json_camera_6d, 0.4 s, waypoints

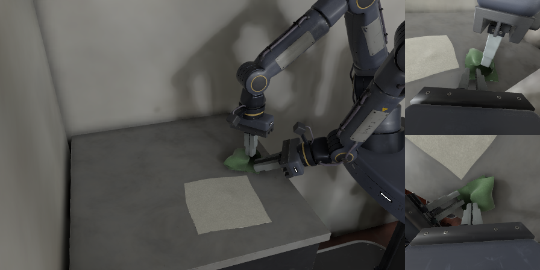R 137 45 1000, 5 84 54, -82 -27 50, 2. L 158 83 981, -86 25 45, 25 -55 79, 13. Camera 1506, 1 -84 -55
{"right": {"position": [0.137, 0.045, 1.000], "rotation": [-0.564, 0.466, -0.682, -0.824, -0.269, 0.498], "gripper": 0.002}, "left": {"position": [0.158, 0.083, 0.981], "rotation": [-0.446, -0.794, -0.413, 0.250, -0.553, 0.794], "gripper": 0.013}}

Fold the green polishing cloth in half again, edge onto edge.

{"right": {"position": [0.146, 0.038, 1.008], "rotation": [-0.293, 0.526, -0.798, -0.955, -0.116, 0.274], "gripper": 0.000}, "left": {"position": [0.159, 0.084, 0.982], "rotation": [-0.454, -0.790, -0.411, 0.250, -0.556, 0.793], "gripper": 0.013}}
